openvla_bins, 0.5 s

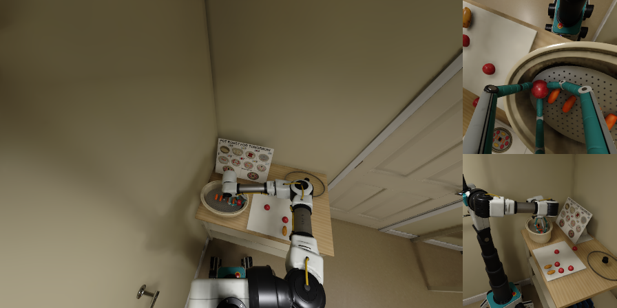R 50 326 1134, 21 65 73, -91 -15 39, 34, tips 0 -23 198, 20 12 199, -21 12 199. Base. Camera 1195, 0 -61 -79

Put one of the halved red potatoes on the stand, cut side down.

128 129 129 128 128 128 30 128 122 130 137 133 132 119 134 132 128 128 128
